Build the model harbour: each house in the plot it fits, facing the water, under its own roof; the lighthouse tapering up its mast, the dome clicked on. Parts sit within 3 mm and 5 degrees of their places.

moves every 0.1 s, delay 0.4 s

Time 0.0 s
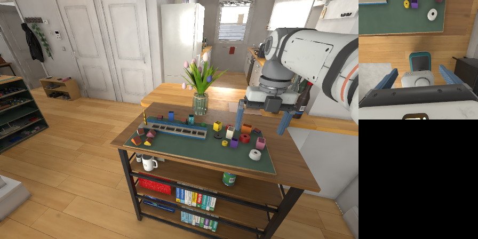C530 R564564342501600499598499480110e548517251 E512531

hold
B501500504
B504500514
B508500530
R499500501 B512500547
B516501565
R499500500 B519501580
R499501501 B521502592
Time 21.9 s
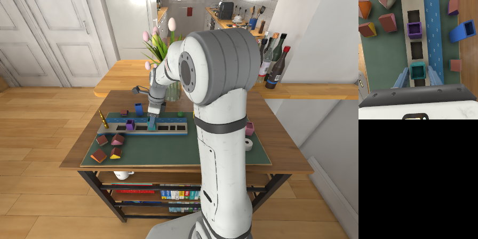C541 R472619379476597499499501600047e518519304 E485542

R540490512500503497500
R549494514500504496500
R552496514500504496500
R553498515500504496500
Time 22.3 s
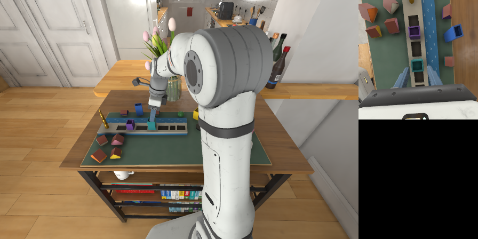C541 R475609380477597500500500600047e520518300 E485542

R553500515500505496500
R553501515499505496500
R553501515499504496500
R554502515500504496500
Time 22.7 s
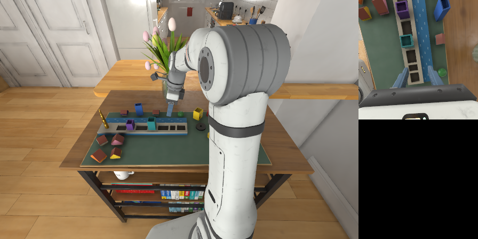C541 R495607386482598501506500600050e524517300 E485542

R554503515500505496500
R553503515499505495500
R553504515499504495500
R553504515500504496500
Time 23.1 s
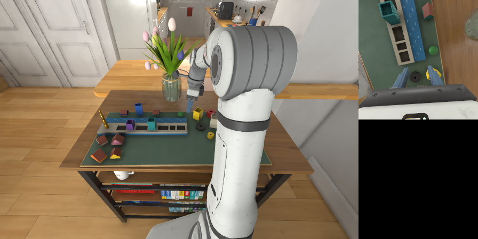C541 R518607393487599501512501599050e529518304 E485542

R553504514500505496500
R552506514499505496500
R551508515499504496500
R548509514499504496500
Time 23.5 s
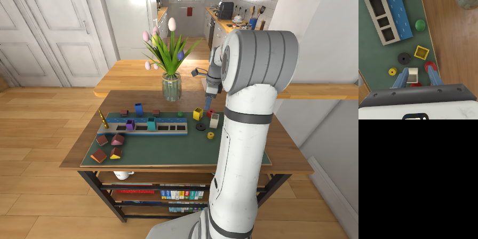C541 R538608398492600500518501598050e535521310 E485542

R540510511500503497500
R526510507500502498500
R514508504500501498500
hold
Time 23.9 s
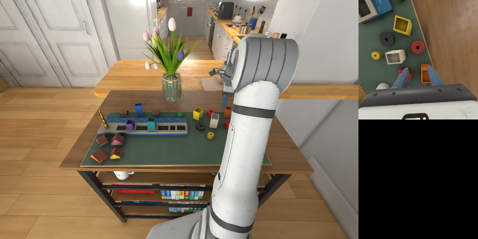C541 R563611405498600500526501597050e543525318 E485542

hold
hold
hold
R500507499500501500500
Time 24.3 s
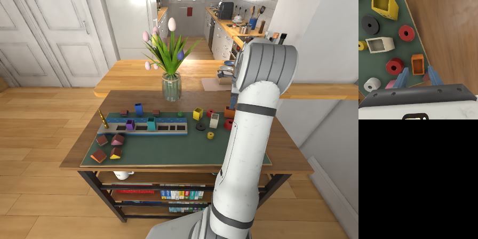C541 R573615408500600499528501596050e547529323 E485542

R500515499
R500520499
R500521500
R500516500
R500509500500500500477
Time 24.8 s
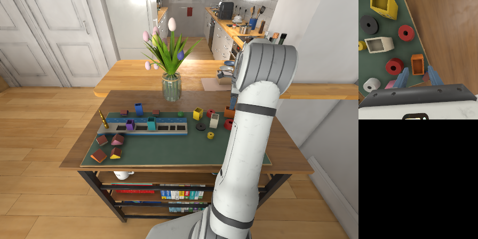C541 R573616408501600499529500596050e547529324 E485542

R500504500
R500502500
R500501500
hold
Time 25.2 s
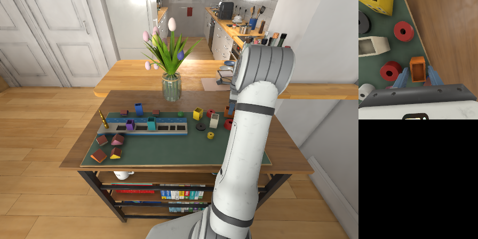C541 R573624408501600499529501596050e548531326 E485542

hold
hold
R500501500500500500490
hold
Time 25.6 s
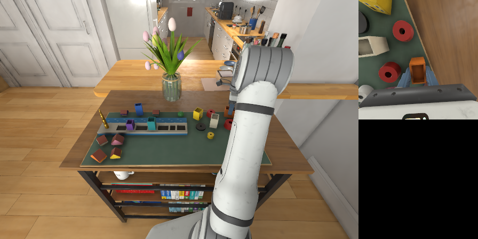C541 R572625408501600499529501596035e548531326 E485542

hold
R500491500
R498481499
R487473496
R474471494501498500500
R460473491500497500500
R452478488500496500500
R447484486500496500500
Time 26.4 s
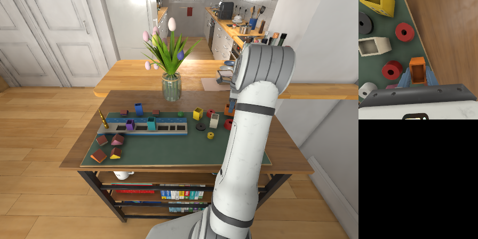C541 R572620408501600499529501596035e548530325 E485542

R446486486500496501500
R445488486499496501500
R445490487499496501500
R445492487500496500500
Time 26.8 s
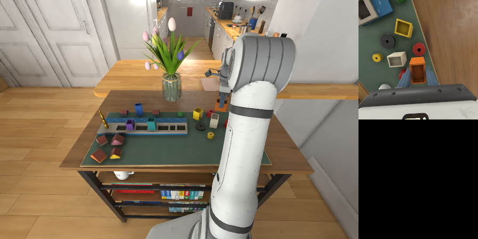C541 R554610403501600500525500597035e540524317 E485542

R445493486500495500500
R445494486500495501500
R445494487500496501500
R445495487500496501500
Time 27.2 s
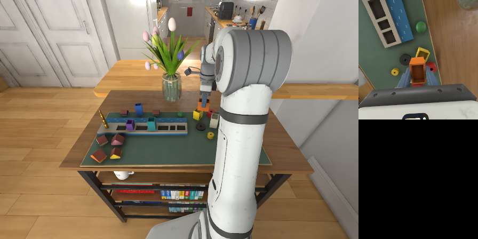C541 R531605397501600499519500598035e532520310 E485542

R444496486500496500500
R444497486500496500500
R444497486499496501500
R445498487499495501500
